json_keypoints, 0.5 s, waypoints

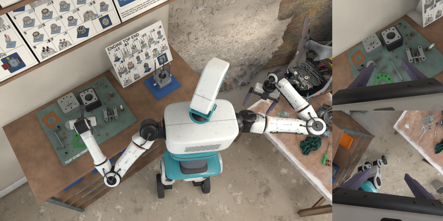R 196 -388 179, -18 10 -98, -50 -87 0, 128. L 237 608 147, 55 19 -81, 14 -98 -13, 100. Base. Camera -411 228 1465, 44 -6 -89, -10 -99 2
{"right": {"points": [217.6, -400.4, 296.4, 233.3, -323.9, 179.0, 159.5, -452.2, 178.9]}, "left": {"points": [170.7, 586.0, 244.5, 245.6, 549.3, 139.3, 228.5, 667.4, 154.8]}, "base": [0.0, 0.0, 0.000]}

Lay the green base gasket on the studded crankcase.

{"right": {"points": [217.7, -400.2, 296.5, 233.3, -323.9, 179.0, 159.6, -452.2, 179.1]}, "left": {"points": [81.6, 663.9, 190.1, 140.1, 600.8, 87.0, 150.8, 720.6, 90.0]}, "base": [-0.1, 0.0, 0.000]}
